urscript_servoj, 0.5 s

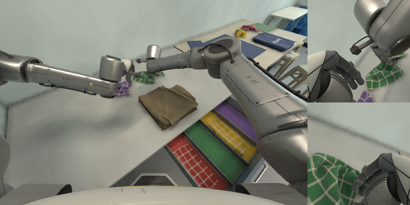R joints 88 20 -103 65 60 -48 82, 820 18 885, 0 -1 -100, 100 3 0, 22, tips 15 32 134, 26 70 136, 6 70 136, -12 71 132. L joints 79 59 -92 130 23 -76 104, 632 124 999, 26 -1 -97, -96 4 -26, 41, tips 14 -22 134, 25 -79 136, 7 -79 135, -11 -80 132. Torso joints 718. Base. Head 0 52. Camera 133 1 1410, 62 0 -79, 0 -100 0
servoj([1.5341, 0.3494, -1.8051, 1.1290, 1.0517, -0.8458, 1.4352]) # right
rq_move(201) # right
set_thumb([0.015, 0.032, 0.134]) # right
set_index([0.026, 0.070, 0.136]) # right
set_middle([0.006, 0.070, 0.136]) # right
set_ring([-0.012, 0.071, 0.132]) # right
servoj([1.3819, 1.0247, -1.6112, 2.2679, 0.4066, -1.3197, 1.8082]) # left
rq_move(154) # left
set_thumb([0.014, -0.022, 0.134]) # left
set_index([0.025, -0.079, 0.136]) # left
set_middle([0.007, -0.079, 0.135]) # left
set_ring([-0.011, -0.080, 0.132]) # left
set_torso([0.718])
set_base([0.000, 0.000, 0.0000])
set_head([-0.0017, 0.9002])

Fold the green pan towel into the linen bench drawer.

servoj([1.4928, 0.2723, -1.8096, 1.0234, 1.0283, -0.8997, 1.5353]) # right
rq_move(165) # right
set_thumb([0.014, 0.024, 0.134]) # right
set_index([0.025, 0.077, 0.135]) # right
set_middle([0.007, 0.076, 0.136]) # right
set_ring([-0.012, 0.078, 0.131]) # right
rq_move(155) # left
set_middle([0.007, -0.079, 0.136]) # left
